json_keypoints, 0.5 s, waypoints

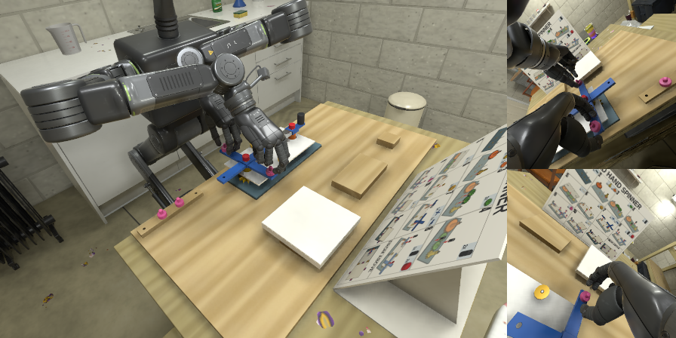R 530 -91 108, 0 -1 -100, 100 0 0, 35, tips 15 22 124, 24 72 126, 6 72 125, -9 40 66, -22 39 58. L 370 -96 93, -1 1 -100, -100 0 1, 35, tips 15 -21 124, 23 -72 125, 6 -71 125, -10 -40 65, -22 -39 59. Base. Camera 879 -467 519, -57 52 -64, 72 69 -8
{"right": {"points": [529.8, -89.7, 228.1, 502.5, -90.5, 108.0, 557.3, -90.6, 108.1], "thumb": [14.9, 22.0, 124.5], "index": [23.7, 71.8, 125.6], "middle": [6.5, 71.8, 125.2], "ring": [-9.5, 39.9, 66.0], "little": [-21.5, 39.0, 58.3]}, "left": {"points": [371.2, -97.1, 213.1, 342.8, -95.9, 93.3, 398.0, -96.1, 92.9], "thumb": [15.2, -21.5, 124.1], "index": [23.5, -71.9, 125.3], "middle": [6.5, -71.5, 124.9], "ring": [-9.6, -40.4, 65.5], "little": [-21.6, -38.6, 58.9]}, "base": [0.0, 0.0, 0.000]}

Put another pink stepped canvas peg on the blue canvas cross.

{"right": {"points": [495.8, -179.8, 269.1, 468.5, -180.6, 149.1, 523.3, -180.7, 149.2], "thumb": [15.1, 22.0, 124.5], "index": [23.7, 71.9, 125.7], "middle": [6.5, 71.7, 125.3], "ring": [-9.6, 39.9, 65.5], "little": [-21.3, 39.1, 58.4]}, "left": {"points": [371.0, -98.0, 213.0, 342.7, -96.9, 93.2, 398.1, -97.1, 92.9], "thumb": [15.3, -21.4, 124.2], "index": [23.3, -72.2, 125.3], "middle": [6.5, -71.4, 124.9], "ring": [-9.7, -40.2, 65.4], "little": [-20.7, -38.7, 59.4]}, "base": [0.1, -0.1, 0.000]}
